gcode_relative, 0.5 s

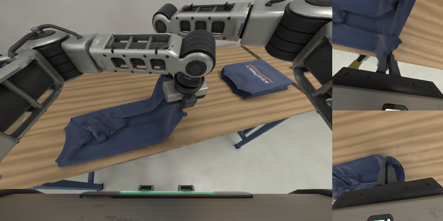R 540 11 995, 20 5 -98, 26 -97 0, 4. L 355 -45 999, 20 5 -98, 26 -97 0, 8. Base. Head 0 54. Camera 113 0 1312, 58 0 -81, 0 -100 0

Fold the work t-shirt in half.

T1 G91 G1 X-15.5 Y66.9 Z46.4 A-0.1 B-0.8 C0.0 S0.0
T2 G91 G1 X-17.5 Y65.7 Z47.2 A0.0 B-0.9 C-0.1 S6.1
